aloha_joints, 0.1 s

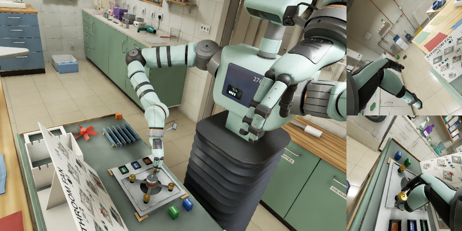R joints 62 59 -91 122 48 -43 52, 359 -107 900, 0 -2 -100, 55 84 -2, 15, tips 12 21 104, 13 59 105, 6 38 53. L joints 105 74 -62 90 123 -110 76, 510 267 1369, 0 0 -100, -100 0 0, 81, tips 13 10 103, 18 -89 104, 3 -90 105. Torso joints 338. Base. Camera 797 367 1512, -62 -60 -51, -75 65 14
[1.840, 1.299, -1.074, 1.572, 2.152, -1.913, 1.324, 1.00, 0.013, 0.010, 0.103, 0.018, -0.089, 0.104, 0.003, -0.090, 0.105, 1.084, 1.034, -1.585, 2.129, 0.841, -0.751, 0.909, 0.19, 0.012, 0.021, 0.104, 0.013, 0.059, 0.105, 0.006, 0.038, 0.053, 0.338, 0.000, 0.000, 0.000]

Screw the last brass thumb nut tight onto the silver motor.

[1.843, 1.299, -1.074, 1.571, 2.155, -1.916, 1.325, 1.00, 0.013, 0.010, 0.103, 0.018, -0.089, 0.104, 0.003, -0.090, 0.105, 1.311, 1.027, -1.824, 2.045, 1.074, -0.419, 0.436, 0.19, 0.012, 0.021, 0.104, 0.014, 0.058, 0.105, 0.006, 0.037, 0.053, 0.337, 0.000, 0.000, 0.000]
